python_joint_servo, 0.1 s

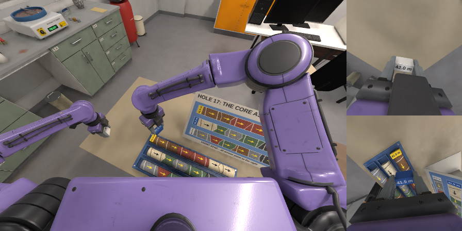R joints 121 -5 62 98 -33 -77 -123, 358 79 184, -7 -9 -99, 75 -66 1, 46. L joints 135 88 24 122 -76 -85 -22, 380 380 87, 0 1 -100, -99 -15 0, 46. Torso joints 846. Base. Head 0 59. Camera 118 0 696, 52 0 -86, 0 -100 0
right.servo_j([2.113, -0.082, 1.080, 1.702, -0.577, -1.340, -2.147])
right.gripper.move(0.046)
left.servo_j([2.354, 1.530, 0.415, 2.129, -1.325, -1.481, -0.377])
left.gripper.move(0.046)
torso.move(0.846)
base.move(0.000, 0.000, 0.000)
head.move(0.002, 1.029)

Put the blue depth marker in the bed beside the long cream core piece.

right.servo_j([1.990, -0.271, 1.071, 1.618, -0.703, -1.254, -2.213])
right.gripper.move(0.034)
left.servo_j([2.354, 1.531, 0.415, 2.129, -1.324, -1.481, -0.378])
left.gripper.move(0.034)
